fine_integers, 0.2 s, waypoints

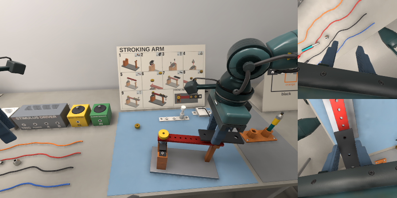R 336 -208 1002, -1 0 -100, 98 -20 -1, 35. L 362 307 1043, 1 -1 -100, -80 -60 0, 40. Base. Head -6 37. Camera 116 -9 1301, 79 -8 -61, -10 -100 0
33571,-20850,100166,-24328,-19821,103,3473,36237,30711,104277,28064,-14081,183,4031,0,0,0,-997,6497

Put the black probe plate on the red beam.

33585,-20854,100021,-24347,-19827,79,44,36226,30706,104285,28064,-14082,184,4031,3,2,-1,-1008,6497
